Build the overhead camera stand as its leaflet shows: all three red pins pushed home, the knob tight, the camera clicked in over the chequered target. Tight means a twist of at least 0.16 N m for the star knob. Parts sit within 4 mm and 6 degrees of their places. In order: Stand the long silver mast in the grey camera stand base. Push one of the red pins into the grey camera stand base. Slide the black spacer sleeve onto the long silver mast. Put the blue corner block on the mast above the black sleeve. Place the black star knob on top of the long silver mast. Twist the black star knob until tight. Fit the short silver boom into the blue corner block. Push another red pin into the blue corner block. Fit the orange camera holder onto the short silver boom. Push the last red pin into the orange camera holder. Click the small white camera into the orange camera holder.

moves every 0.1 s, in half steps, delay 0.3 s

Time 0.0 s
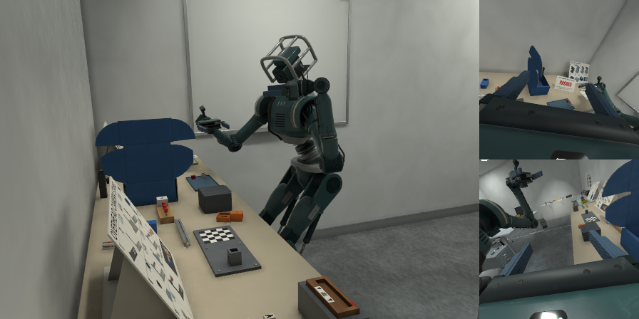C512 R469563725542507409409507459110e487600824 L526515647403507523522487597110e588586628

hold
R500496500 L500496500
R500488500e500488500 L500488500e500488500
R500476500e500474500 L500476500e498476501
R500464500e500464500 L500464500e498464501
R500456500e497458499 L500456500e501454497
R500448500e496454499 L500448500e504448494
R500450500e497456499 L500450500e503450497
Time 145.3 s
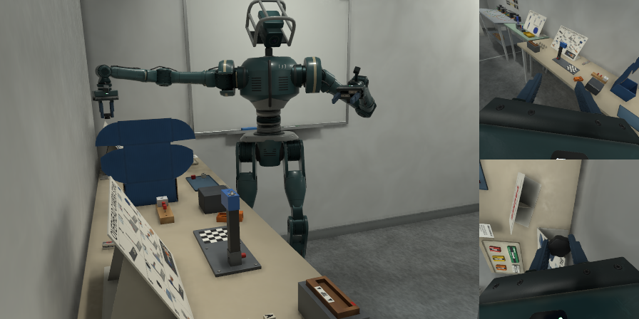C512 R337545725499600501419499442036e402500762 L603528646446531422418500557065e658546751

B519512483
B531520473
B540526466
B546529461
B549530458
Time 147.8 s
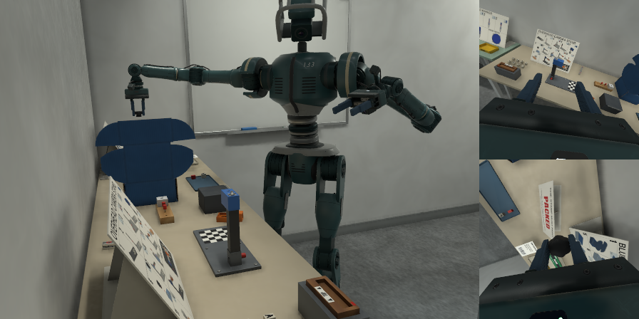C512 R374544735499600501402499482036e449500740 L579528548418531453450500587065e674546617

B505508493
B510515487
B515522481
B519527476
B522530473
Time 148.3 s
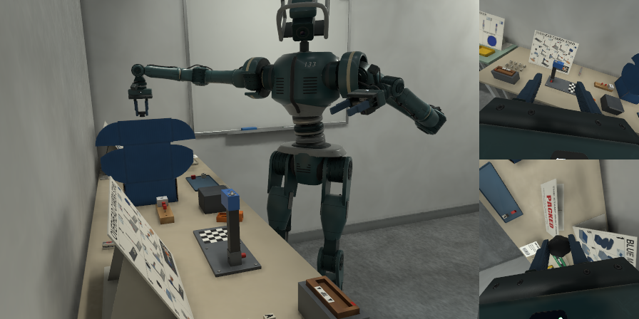C512 R378545736499600501401499487036e453500737 L575528542416531456454501589065e674546607

B524533471
B525535470
B524535470
B524533470
B522530472
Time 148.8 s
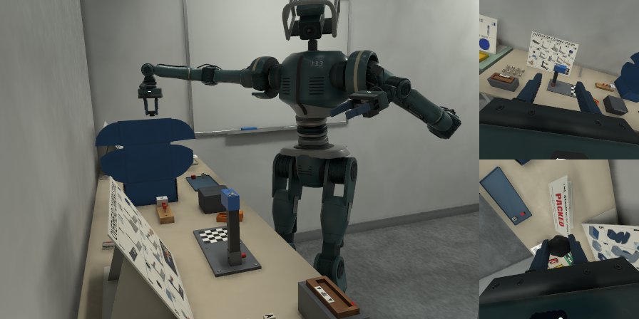C512 R391545737499600501400499496036e466500731 L570528525412531464462500593065e674546582

B520527475
B516523480
B512518484
B508512489
B504506495
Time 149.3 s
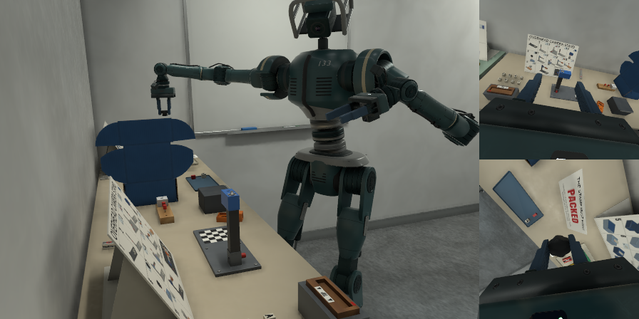C512 R407544735499600501400499506036e481500723 L562528506409531474472500596065e671546552

B502503497
B502506495
B505513489
B508520484
B510525480
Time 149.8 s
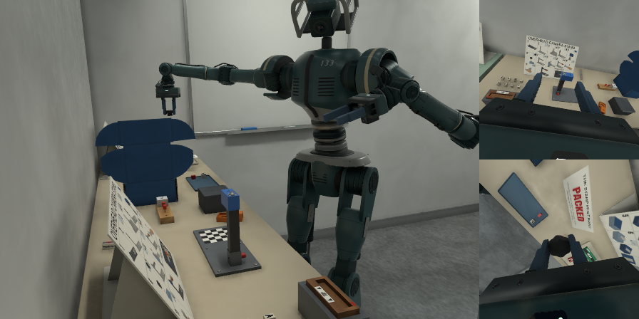C512 R412544735499600501400499510036e485500720 L559528500408531477476500597065e670546542

B512529477
B513532475
B514535473
B514536471
B514535471
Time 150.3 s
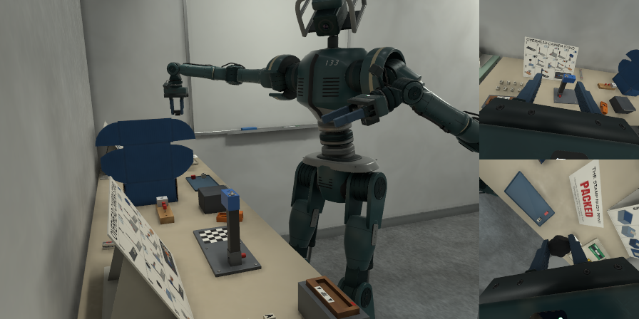C512 R424545735499600501401499516036e496500715 L555528491407531483482500598065e669546526

B514534472
B513532474
B512529477
B510524480
B508519484
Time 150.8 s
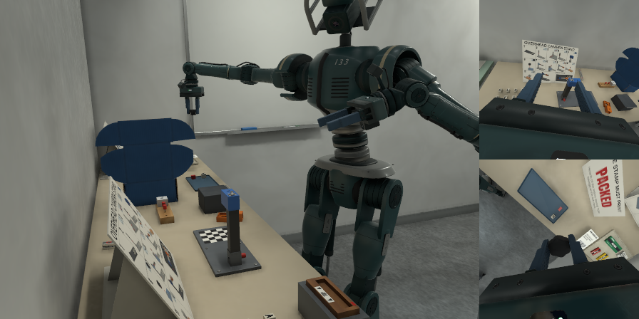C512 R443544733499600501404499526036e513500705 L549528477405531493492500600065e665546499

B506514488
B503508494
B501504497
B500504497
B501509493
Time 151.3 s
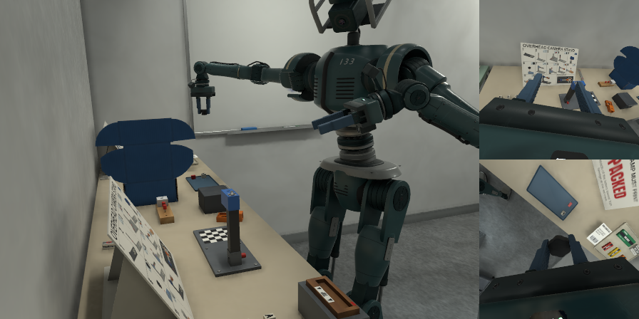C512 R456544730500600501406499533036e523500698 L543528467405531499499500600065e661546482

B502516489
B503522485
B504526482
B505530479
B505533476
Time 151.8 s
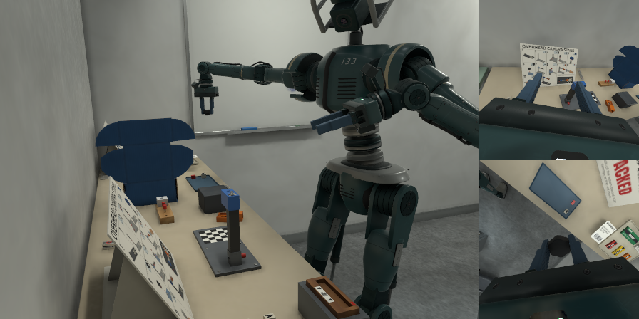C512 R461545730500600501406499535036e527500696 L542528465405531501502501600065e660546476

B505535474
B505536474
B505536474
B505535475
B505533476
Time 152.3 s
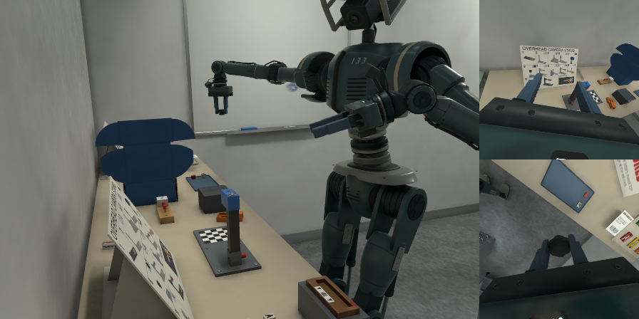C512 R479545725500600501410499543036e543500686 L539528455405531509510500600065e657546457

B505530478
B504526481
B503522484
B503517488
B502512491
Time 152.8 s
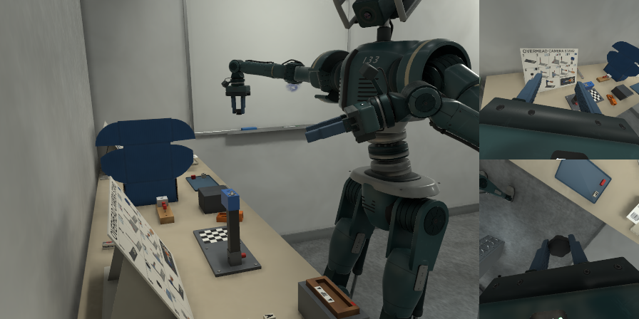C512 R498544719500600501414499550036e559500674 L534528444406531517518500598065e652546435

B501506495
hold
hold
hold
hold
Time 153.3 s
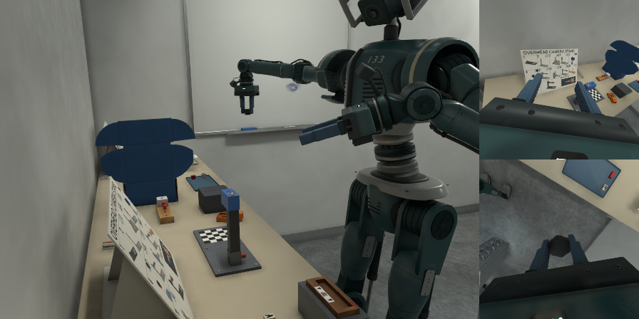C512 R509544715500600501416499555036e566500668 L531528439407531522523500597065e649546425

hold
hold
R499500496500498500500
R499502473500492500500
R498504446500482500500
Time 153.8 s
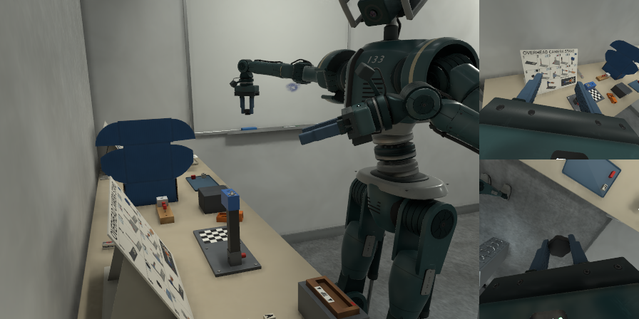C512 R508544715500600501416499554036e566500668 L531528439407531522523500597065e649546425

R496506417500472500500
R494508394497466499500
R494510383497464499500
R493510379497462499500
R493508379497460499500
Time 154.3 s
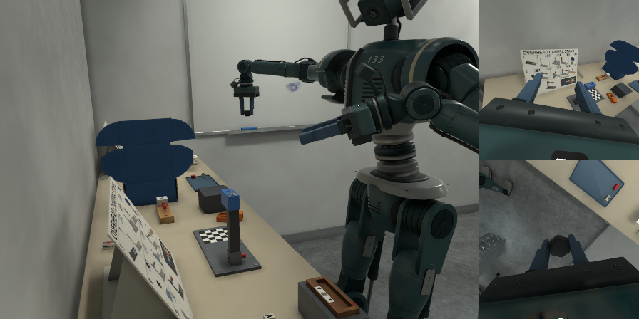C512 R508545705500600502410499543036e574498669 L531528439407531522523500597065e649546425

R493508379497460499500e504504501
R494508381497462499500e494508500
R492508382497462499500e483510500
R491508380498460501500
R491508380498460501500
